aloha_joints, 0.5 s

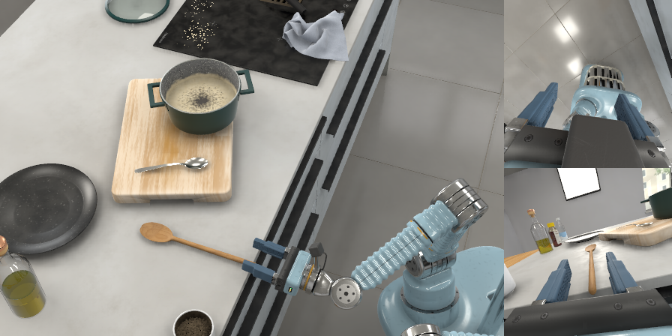R joints 91 -33 103 112 79 -60 128, 554 -233 952, 69 -71 12, -71 -70 -8, 57. L joints -29 13 -6 59 -19 115 16, 424 203 961, 0 0 -100, 0 -100 0, 94. Torso joints 255. Camera 878 579 2284, -24 -60 -76, -92 40 -2
[-0.512, 0.222, -0.107, 1.029, -0.330, 2.014, 0.282, 1.00, 1.586, -0.582, 1.794, 1.956, 1.383, -1.046, 2.242, 0.60, 0.255]

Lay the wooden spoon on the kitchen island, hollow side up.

[-0.512, 0.222, -0.107, 1.028, -0.330, 2.014, 0.281, 1.00, 1.363, -0.538, 1.735, 1.913, 1.505, -1.150, 2.034, 0.72, 0.255]
